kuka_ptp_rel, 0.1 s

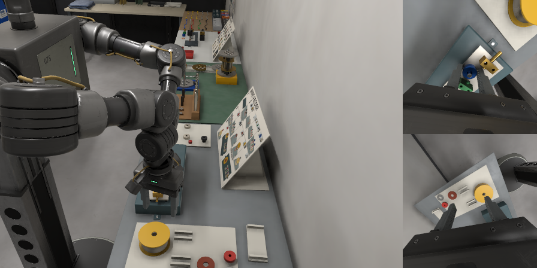R joints 111 41 -119 113 -70 9 -96, 485 -301 1113, 0 0 -100, -97 24 0, 66. L joints 84 -8 -116 85 -64 -4 125, 442 -27 931, 0 0 -100, -85 -53 0, 35. Torso joints 889. Camera 613 -855 1705, -5 84 -54, 100 8 4

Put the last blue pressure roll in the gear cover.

L: PTP_REL {A1 0.58, A2 0.23, A3 0.54, A4 0.79, A5 -0.53, A6 0.20, A7 0.46}
